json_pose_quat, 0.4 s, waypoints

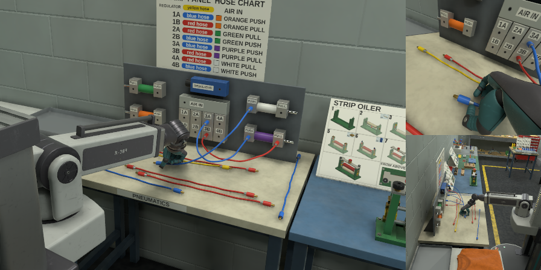R 612 43 0, -13 34 -93, 97 22 -5, 6, tips 18 29 104, 18 65 105, 6 36 86, -9 31 79, -18 32 70. Base. Camera -561 -793 719, 80 46 -38, 51 -86 4
{"arm": {"position": [0.612, 0.043, 0.000], "rotation": [0.159, -0.619, -0.763, -0.094], "gripper": 0.006, "thumb": [0.018, 0.029, 0.104], "index": [0.018, 0.065, 0.105], "middle": [0.006, 0.036, 0.086], "ring": [-0.009, 0.031, 0.079], "little": [-0.018, 0.032, 0.070]}, "base": [0.000, 0.000, 0.000]}

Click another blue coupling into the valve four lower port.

{"arm": {"position": [0.615, 0.044, 0.035], "rotation": [0.183, -0.597, -0.776, -0.083], "gripper": 0.005, "thumb": [0.018, 0.030, 0.104], "middle": [0.006, 0.036, 0.087], "ring": [-0.009, 0.031, 0.078]}}
